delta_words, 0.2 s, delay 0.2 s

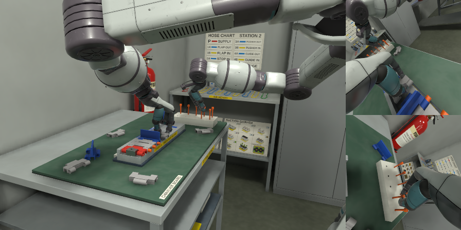R 155 320 1372, 41 90 14, -31 0 95, 2, tips 22 41 153, 24 73 155, 9 54 93. L -32 352 1056, 0 100 0, -70 0 -71, 9, tips 21 -38 153, 23 -78 154, 9 -56 79. Base. Camera 424, 0 25 97, 100 -2 0

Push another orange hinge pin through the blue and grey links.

R right 0 tipaway 0 close 2t500505499i501494498m500500498 L down 2 tipaway 0 open 2t500501500i500499500m500501501 B500500500
